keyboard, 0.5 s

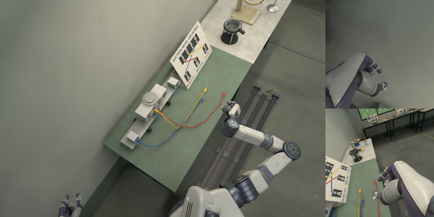R 280 1222 611, -36 64 68, 89 0 46, 16, tips 15 25 124, 15 69 125, 6 44 74, -10 40 66, -21 39 60. L -436 982 91, -14 33 93, 99 -3 16, 15, tips 15 -25 124, 15 -68 125, 6 -44 74, -10 -40 66, -21 -39 60. Base. Camera 1549, -6 90 44, 100 7 0

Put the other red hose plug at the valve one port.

R> x1 B 28 -49 3.9
